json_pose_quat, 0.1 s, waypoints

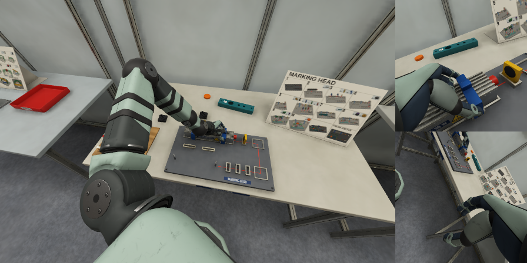R 321 -485 183, 0 0 -100, 57 82 0, 51, tips 12 8 104, 20 71 105, 5 71 105, -8 34 56. L 545 239 60, 28 -49 -82, -88 -48 -1, 46, tips 13 1 105, 13 -77 107, 5 -37 53, -9 -36 47. Base. Head 40 52. Camera 108 47 655, 47 40 -78, 64 -76 0
{"right": {"position": [0.321, -0.485, 0.183], "rotation": [0.002, 0.301, 0.953, 0.001], "gripper": 0.051, "thumb": [0.012, 0.008, 0.104], "index": [0.020, 0.071, 0.105], "middle": [0.005, 0.071, 0.105], "ring": [-0.008, 0.034, 0.056]}, "left": {"position": [0.545, 0.239, 0.060], "rotation": [0.146, 0.821, -0.488, 0.259], "gripper": 0.046, "thumb": [0.013, 0.001, 0.105], "index": [0.013, -0.077, 0.107], "middle": [0.005, -0.037, 0.053], "ring": [-0.009, -0.036, 0.047]}, "base": [0.000, 0.000, 0.000], "head": [0.700, 0.901]}

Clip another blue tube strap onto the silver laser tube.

{"right": {"position": [0.322, -0.484, 0.183], "rotation": [0.001, 0.301, 0.953, 0.000], "gripper": 0.050, "thumb": [0.012, 0.007, 0.105]}, "left": {"position": [0.545, 0.239, 0.057], "rotation": [0.148, 0.822, -0.487, 0.257], "gripper": 0.032, "thumb": [0.013, -0.020, 0.105], "index": [0.013, -0.063, 0.108], "middle": [0.005, -0.038, 0.053], "ring": [-0.008, -0.036, 0.047]}, "base": [0.000, -0.001, 0.000], "head": [0.695, 0.900]}
